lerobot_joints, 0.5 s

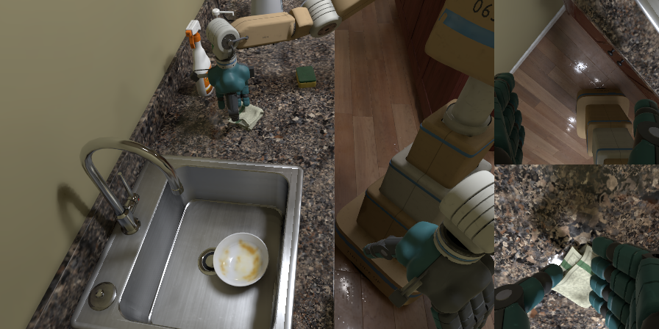R joints 34 37 65 -148 103 -65, 568 -487 936, -3 -3 -100, -51 -86 4, 38, tips 0 -33 180, 43 31 183, 14 31 183, -14 31 183, -43 31 183. L joints 53 15 64 18 -115 99, 651 242 1036, 0 0 -100, 0 -100 0, 156, tips 0 97 180, 43 -93 183, 14 -93 183, -14 -93 183, -43 -93 183. Torso joints 630. Camera 974 258 1650, -32 -56 -77, -81 58 -8
{"right_j1.pos": 34.3, "right_j2.pos": 36.9, "right_j3.pos": 64.7, "right_j4.pos": -148.3, "right_j5.pos": 103.2, "right_j6.pos": -64.5, "right_grip.pos": 24, "right_thumb_x.pos": 0.0, "right_thumb_y.pos": -32.9, "right_thumb_z.pos": 180.2, "right_index_x.pos": 42.7, "right_index_y.pos": 30.9, "right_index_z.pos": 183.4, "right_middle_x.pos": 14.2, "right_middle_y.pos": 30.9, "right_middle_z.pos": 183.4, "right_ring_x.pos": -14.2, "right_ring_y.pos": 30.9, "right_ring_z.pos": 183.4, "right_little_x.pos": -42.7, "right_little_y.pos": 30.9, "right_little_z.pos": 183.4, "left_j1.pos": 52.6, "left_j2.pos": 15.2, "left_j3.pos": 64.4, "left_j4.pos": 17.6, "left_j5.pos": -114.9, "left_j6.pos": 99.4, "left_grip.pos": 100, "left_thumb_x.pos": 0.0, "left_thumb_y.pos": 96.6, "left_thumb_z.pos": 180.2, "left_index_x.pos": 42.7, "left_index_y.pos": -93.4, "left_index_z.pos": 183.4, "left_middle_x.pos": 14.2, "left_middle_y.pos": -93.4, "left_middle_z.pos": 183.4, "left_ring_x.pos": -14.2, "left_ring_y.pos": -93.4, "left_ring_z.pos": 183.4, "left_little_x.pos": -42.7, "left_little_y.pos": -93.4, "left_little_z.pos": 183.4, "t1.pos": 629.6}

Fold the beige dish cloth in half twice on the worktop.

{"right_j1.pos": 34.8, "right_j2.pos": 37.0, "right_j3.pos": 63.1, "right_j4.pos": -148.4, "right_j5.pos": 101.4, "right_j6.pos": -85.7, "right_grip.pos": 21, "right_thumb_x.pos": 0.0, "right_thumb_y.pos": -30.0, "right_thumb_z.pos": 179.9, "right_index_x.pos": 42.7, "right_index_y.pos": 29.4, "right_index_z.pos": 183.3, "right_middle_x.pos": 14.2, "right_middle_y.pos": 29.4, "right_middle_z.pos": 183.3, "right_ring_x.pos": -14.2, "right_ring_y.pos": 29.4, "right_ring_z.pos": 183.3, "right_little_x.pos": -42.7, "right_little_y.pos": 29.4, "right_little_z.pos": 183.3, "left_j1.pos": 52.6, "left_j2.pos": 15.2, "left_j3.pos": 64.4, "left_j4.pos": 17.6, "left_j5.pos": -115.0, "left_j6.pos": 99.4, "left_grip.pos": 100, "left_thumb_x.pos": 0.0, "left_thumb_y.pos": 96.6, "left_thumb_z.pos": 180.2, "left_index_x.pos": 42.7, "left_index_y.pos": -93.4, "left_index_z.pos": 183.4, "left_middle_x.pos": 14.2, "left_middle_y.pos": -93.4, "left_middle_z.pos": 183.4, "left_ring_x.pos": -14.2, "left_ring_y.pos": -93.4, "left_ring_z.pos": 183.4, "left_little_x.pos": -42.7, "left_little_y.pos": -93.4, "left_little_z.pos": 183.4, "t1.pos": 629.6}
